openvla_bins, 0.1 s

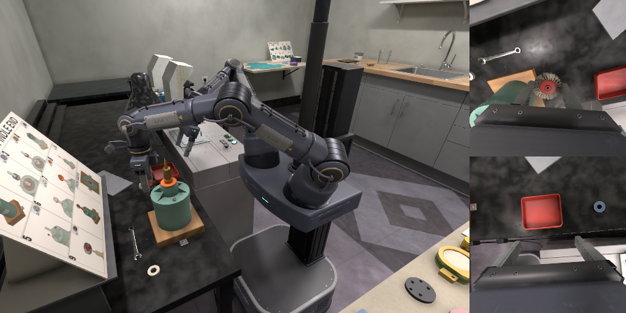R -235 -37 1084, -37 89 27, -47 -43 77, 110. L -299 91 832, 1 87 49, -14 -48 86, 56. Base. Camera 1366, 0 -87 -49

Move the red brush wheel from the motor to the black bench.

128 128 128 128 128 128 255 126 139 140 128 128 128 107 128 128 128
